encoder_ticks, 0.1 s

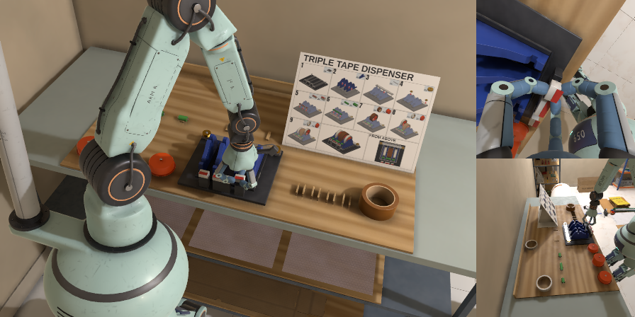R joints 37 19 137 27 18 120, 258 -190 80, 6 3 -100, -100 3 -6, 19, tips 0 -20 132, 14 8 132, -15 9 132. Torso joints 280. Base. Camera -612 -445 1035, 69 21 -69, 32 -95 3
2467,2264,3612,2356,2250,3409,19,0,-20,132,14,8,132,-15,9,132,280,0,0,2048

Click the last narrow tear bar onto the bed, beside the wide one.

2466,2268,3613,2361,2246,3403,4,0,-16,130,14,6,131,-14,5,130,280,0,0,2048
